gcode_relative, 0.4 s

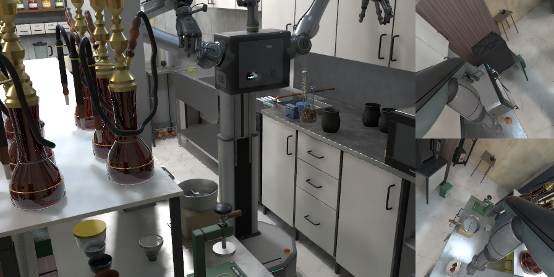R 452 -501 1504, -8 -3 -100, 99 -11 -8, 83, tips 18 -13 147, 18 124 148, 7 52 88, -12 48 79, -25 46 71. L 445 406 1588, 0 0 -100, -100 0 0, 114, tips 18 13 147, 25 -124 148, 5 -124 149, -15 -125 145, -33 -123 122. Camera 2057 -1169 1775, -86 39 -33, 42 91 -3

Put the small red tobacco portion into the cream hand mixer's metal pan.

T1 G91 G1 X8.7 Y-6.6 Z-93.7 A-1.5 B2.8 C-5.5 S82.6
T2 G91 G1 X-0.2 Y0.1 Z0.3
